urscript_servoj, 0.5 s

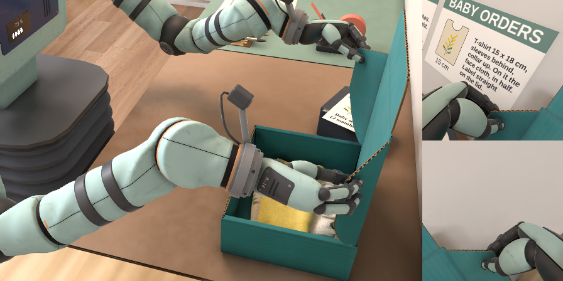R joints 43 36 -9 94 30 -54 119, 699 -250 241, 71 64 -28, 67 -74 0, 0, tips 12 36 105, 17 48 105, 4 48 106. L joints 51 11 -16 90 7 -66 130, 700 68 242, 72 -64 -28, -67 -75 0, 0, tips 13 -34 104, 18 -46 106, 3 -46 106. Torso joints 226. Base. Camera 657 -693 642, -22 74 -63, 96 28 0
servoj([0.7489, 0.6228, -0.1536, 1.6397, 0.5280, -0.9503, 2.0792]) # right
rq_move(255) # right
set_thumb([0.012, 0.036, 0.105]) # right
set_index([0.017, 0.048, 0.105]) # right
set_middle([0.004, 0.048, 0.106]) # right
servoj([0.8968, 0.1861, -0.2710, 1.5705, 0.1138, -1.1539, 2.2685]) # left
rq_move(255) # left
set_thumb([0.013, -0.034, 0.104]) # left
set_index([0.018, -0.046, 0.106]) # left
set_middle([0.003, -0.046, 0.106]) # left
set_torso([0.226])
set_base([0.000, 0.000, 0.0000])

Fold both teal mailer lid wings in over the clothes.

servoj([0.7402, 0.5135, -0.1296, 1.6946, 0.3597, -1.0821, 2.1971]) # right
set_thumb([0.014, 0.041, 0.103]) # right
set_index([0.017, 0.041, 0.103]) # right
set_middle([0.004, 0.041, 0.103]) # right
servoj([0.9147, 0.1596, -0.3433, 1.5661, -0.0028, -1.2653, 2.4549]) # left
set_thumb([0.014, -0.039, 0.103]) # left
set_index([0.017, -0.040, 0.104]) # left
set_middle([0.004, -0.040, 0.104]) # left
set_base([0.000, 0.000, -0.0001])
